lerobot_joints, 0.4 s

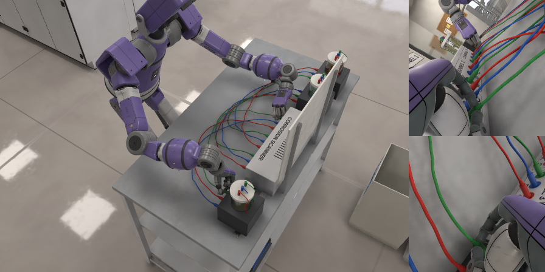R joints 75 36 -32 74 56 -84 -85, 618 -303 41, 38 -42 -82, 3 90 -44, 0, tips 18 37 106, 18 57 108, 7 45 63, -10 43 56. L joints 67 24 -15 62 87 -78 -96, 620 157 41, 37 -35 -86, 3 93 -37, 0, tips 19 -36 106, 19 -57 107, 6 -45 63, -10 -43 56. Torso joints 433. Base. Camera 1012 -948 1331, -38 51 -78, 83 56 -3
{"right_j1.pos": 74.6, "right_j2.pos": 36.4, "right_j3.pos": -32.3, "right_j4.pos": 74.3, "right_j5.pos": 56.0, "right_j6.pos": -83.9, "right_j7.pos": -84.6, "right_grip.pos": 0, "right_thumb_x.pos": 17.9, "right_thumb_y.pos": 36.6, "right_thumb_z.pos": 105.6, "right_index_x.pos": 18.5, "right_index_y.pos": 57.1, "right_index_z.pos": 107.7, "right_middle_x.pos": 6.5, "right_middle_y.pos": 45.3, "right_middle_z.pos": 62.9, "right_ring_x.pos": -10.0, "right_ring_y.pos": 43.5, "right_ring_z.pos": 55.5, "left_j1.pos": 67.4, "left_j2.pos": 24.4, "left_j3.pos": -15.0, "left_j4.pos": 61.6, "left_j5.pos": 87.5, "left_j6.pos": -78.1, "left_j7.pos": -95.8, "left_grip.pos": 0, "left_thumb_x.pos": 18.7, "left_thumb_y.pos": -36.2, "left_thumb_z.pos": 105.9, "left_index_x.pos": 18.9, "left_index_y.pos": -56.5, "left_index_z.pos": 107.4, "left_middle_x.pos": 6.1, "left_middle_y.pos": -44.5, "left_middle_z.pos": 62.8, "left_ring_x.pos": -10.0, "left_ring_y.pos": -43.4, "left_ring_z.pos": 56.0, "t1.pos": 432.7, "forward.pos": 0.0, "left.pos": 0.0, "turn_left.pos": 0.0}

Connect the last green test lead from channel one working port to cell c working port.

{"right_j1.pos": 66.8, "right_j2.pos": 40.5, "right_j3.pos": -29.4, "right_j4.pos": 84.4, "right_j5.pos": 54.9, "right_j6.pos": -73.2, "right_j7.pos": -87.1, "right_grip.pos": 0, "right_thumb_x.pos": 20.8, "right_thumb_y.pos": 55.0, "right_thumb_z.pos": 96.0, "right_index_x.pos": 24.0, "right_index_y.pos": 36.7, "right_index_z.pos": 90.4, "right_middle_x.pos": 6.6, "right_middle_y.pos": 44.9, "right_middle_z.pos": 63.2, "right_ring_x.pos": -10.0, "right_ring_y.pos": 43.5, "right_ring_z.pos": 55.5, "left_j1.pos": 60.0, "left_j2.pos": 24.8, "left_j3.pos": -11.2, "left_j4.pos": 70.9, "left_j5.pos": 86.9, "left_j6.pos": -69.9, "left_j7.pos": -100.4, "left_grip.pos": 0, "left_thumb_x.pos": 20.3, "left_thumb_y.pos": -54.8, "left_thumb_z.pos": 96.1, "left_index_x.pos": 23.6, "left_index_y.pos": -36.4, "left_index_z.pos": 90.8, "left_middle_x.pos": 6.1, "left_middle_y.pos": -44.6, "left_middle_z.pos": 62.8, "left_ring_x.pos": -9.9, "left_ring_y.pos": -43.5, "left_ring_z.pos": 56.0, "t1.pos": 433.0, "forward.pos": 0.0, "left.pos": 0.0, "turn_left.pos": 0.0}
